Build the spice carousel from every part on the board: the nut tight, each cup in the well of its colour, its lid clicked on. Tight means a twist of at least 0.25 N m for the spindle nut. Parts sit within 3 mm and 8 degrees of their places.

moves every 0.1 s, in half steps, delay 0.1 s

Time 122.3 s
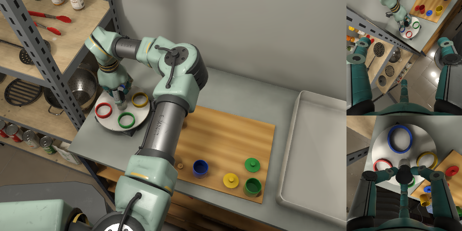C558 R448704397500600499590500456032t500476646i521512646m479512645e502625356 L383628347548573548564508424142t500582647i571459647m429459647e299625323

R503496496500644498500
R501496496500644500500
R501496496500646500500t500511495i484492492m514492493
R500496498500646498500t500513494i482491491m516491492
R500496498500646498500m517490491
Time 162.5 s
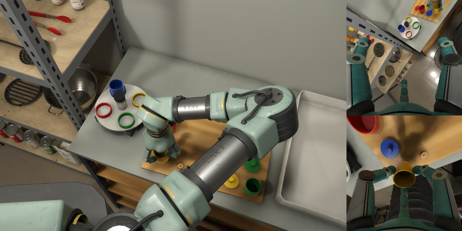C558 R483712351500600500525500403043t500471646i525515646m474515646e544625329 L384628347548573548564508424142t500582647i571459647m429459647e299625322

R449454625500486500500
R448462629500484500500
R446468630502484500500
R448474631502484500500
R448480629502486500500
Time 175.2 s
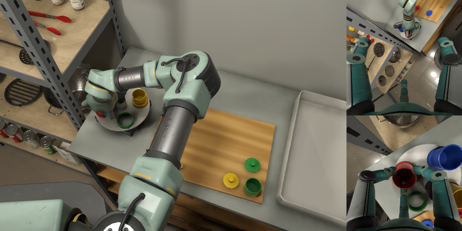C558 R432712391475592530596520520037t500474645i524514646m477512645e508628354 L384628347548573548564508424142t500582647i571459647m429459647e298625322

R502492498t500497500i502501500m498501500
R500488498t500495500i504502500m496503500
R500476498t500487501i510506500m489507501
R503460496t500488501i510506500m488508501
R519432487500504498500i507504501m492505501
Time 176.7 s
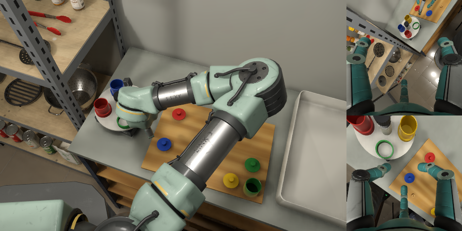C558 R474696368498593537599507487066t500459647i536521647m464520646e539613333 L384628347548573548564508424142t500582647i571459647m429459647e298625322

R662510406467544500500e611548352
R662510406475544502500e602558334
R662510406485542503500e592572309
R662512404500542502500
R660514401516538503500
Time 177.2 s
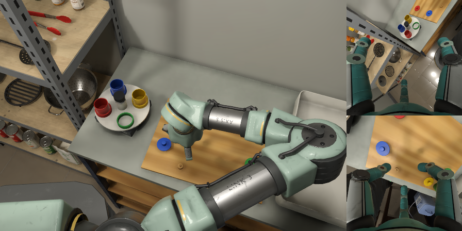C558 R507698350506598518591502458066t500459647i536521647m464520646e561623302 L384628347548573548564508424142t500582647i571459647m429459647e298625322

R661516399530536501500e522584225
R659518399538534501500e485580219
R654524404536530501500
R640530414533524500500
R606540434522516500500
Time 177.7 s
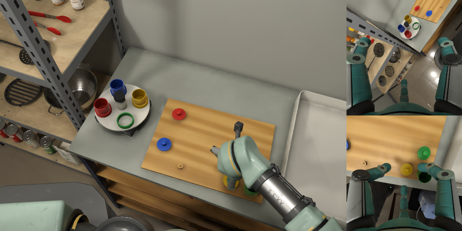C558 R539702331508594533578515439066t500459647i536521647m464520646e565640249 L384628346548573548564508424142t500582647i571459647m429459647e298625322

R569544456512510500500e463530416
R535534476506506501500e479522461
Re490514486
hold
hold
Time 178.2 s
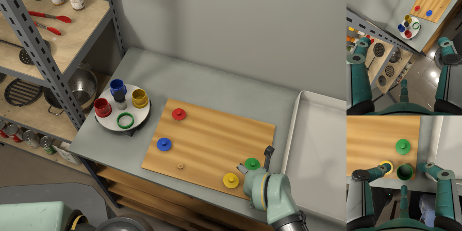C558 R554709323510591541572521434066t500459647i536521647m464520646e557645230 L384628347548573548564508424142t500582647i571459647m429459647e298625322

hold
hold
hold
hold
R498510500
R496526499500498498500
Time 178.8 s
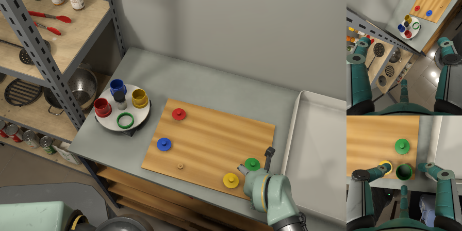C558 R554710323511590541572522434066t500459647i536521647m464520646e557646230 L384628347548573548564508424142t500582647i571459647m429459647e299625322

R496544499
R496556497e498524510
R498554498e499524508
R498544498e498522510
R498528498e499514506
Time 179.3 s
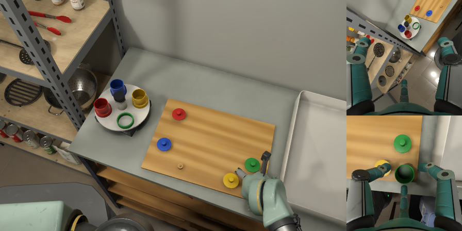C558 R554718323511590541573521435066t500459647i536521647m464520646e557649231 L384628347548573548564508424142t500582647i571459647m429459647e298625322

hold
hold
hold
hold
Rt500504500i496498500m504498500
Rt500512500i489494500m510494500
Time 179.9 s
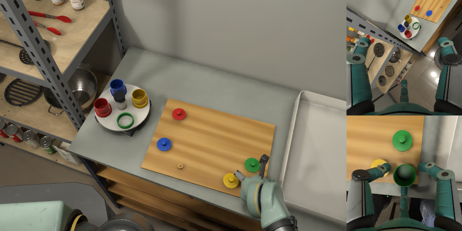C558 R554722323511590541573521435066t500459647i536521647m464520646e557650231 L384628347548573548564508424142t500582647i571459647m429459647e298625322

Rt500512500i489494500m510494500
Rt500502499i497498499m502499499
Rt500505498i493496497m506497498
Rt500508497i490494496m510494497
R498494498
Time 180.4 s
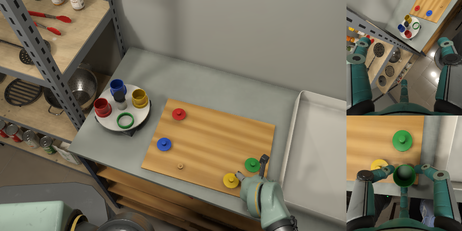C558 R554722323511590541573521435048t500468646i527516646m472516646e557650231 L384628347548573548564508424142t500582647i571459647m429459647e298625322

R498480498
R496464501m509496497
R475442512500496500500
R451428525498494500500e522476537
R419428544498490500500e532478569
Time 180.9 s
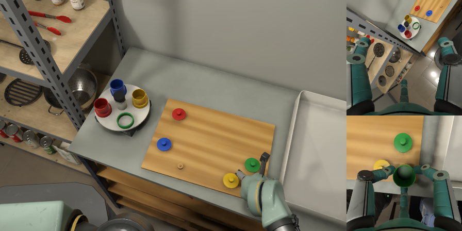C558 R553718323511590541573521435045t500470646i526516646m473515646e558648231 L384628347548573548564508424142t500582647i571459647m429459647e298625322

R396438558496488499500e541476607
R380452567496486499500e549452645
R373464570496484499500e545430677
R369474571498484500500e533422699
R365480573498482502500
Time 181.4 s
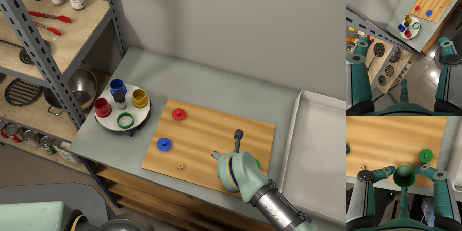C558 R534707335508591540578519441045t500470646i526516646m473515646e565641252 L384628347548573548564508424142t500582647i571459647m429459647e299625322

R363482572498480502500
R363482572498480502500
R363482570498480502500
R363482572498480502500
R365484571496480501500
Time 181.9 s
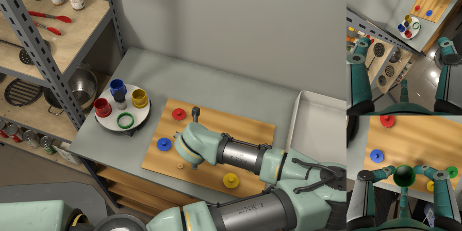C558 R507703350503592539585519451045t500470646i526516646m473515646e564629293 L384628347548573548564508424142t500582647i571459647m429459647e299625322

R365484573498480502500
R365484573498480502500e396474654
R365486573498480502500
R367486573500482500500e385474627
R367492571500484500500e381478614
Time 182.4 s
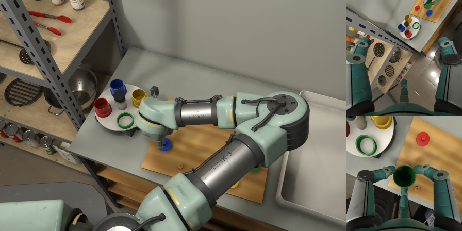C558 R480701365497593537591518462045t500470646i526516646m473515646e547624326 L384628347548573548564508424142t500582647i571459647m429459647e299625322

R371500570500486500500
R381512563500488502500
R412526547
R444534528502494502500
R475528512
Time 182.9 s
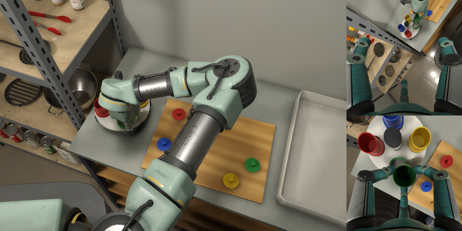C558 R456702379494593536594518471045t500470646i526516646m473515646e525623346 L383628347548573548564508424142t500582647i571459647m429459647e298624322

R491516502
hold
hold
hold
hold
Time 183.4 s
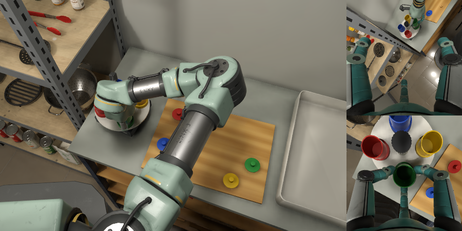C558 R452706380492593536594518473045t500470646i526516646m473515646e521626348 L384628347548573548564508424142t500582647i571459647m429459647e298624322

R500500498
R500504498498500500500
R498508498496500499500
R498512498
R498512498i492494498m509496497
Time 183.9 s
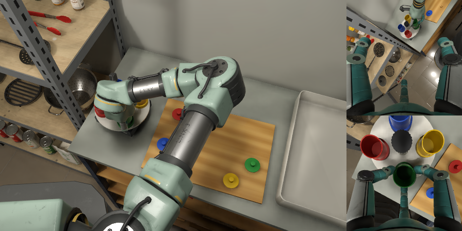C558 R452707380493593535594518472045t500470646i526516646m473515646e521626348 L384628347548573548564508424142t500582647i571459647m429459647e298625322

R500514498
R500514498
R500514498
R500512498
R500512498
